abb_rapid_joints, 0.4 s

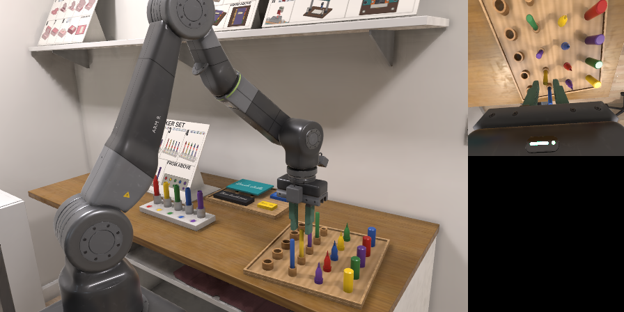R joints 17 36 93 0 51 -17, 482 -198 109, 0 0 -100, 0 -100 0, 28. Torso joints 480. Base. Camera -267 -615 529, 74 61 -27, 63 -78 -4
MoveAbsJ [17.1,35.9,93.0,0.1,51.1,-17.4], vmax, fine, tool0;
g_MoveTo 28.0;
Set_torso [480.0];
Set_base [0.0,0.0,0.0];

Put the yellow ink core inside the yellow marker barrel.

MoveAbsJ [17.0,37.1,93.5,0.0,49.3,-17.2], vmax, fine, tool0;
